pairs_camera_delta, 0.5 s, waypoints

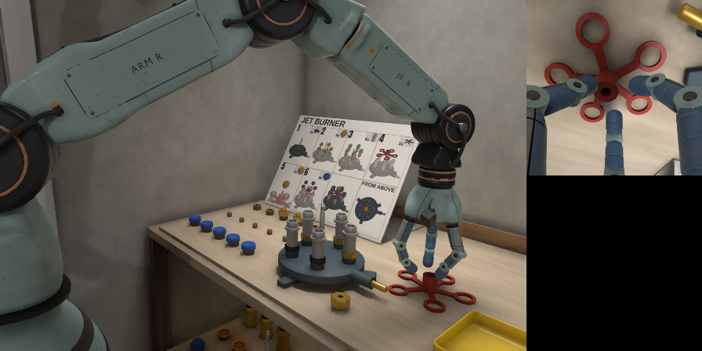R 293 161 719, -1 98 22, -54 -19 82, 36, tips 0 -27 146, 22 12 146, -23 13 147. Camera 379, 0 -97 -23

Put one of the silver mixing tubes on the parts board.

position x=-149 y=-120 z=+19 rotation rx=+0.4 ry=-16.7 rz=-3.8 grip=+3 thumb thumb_x=+0 thumb_y=-2 thumb_z=+0 index index_x=+2 index_y=+1 index_z=+0 middle middle_x=+0 middle_y=+1 middle_z=+0
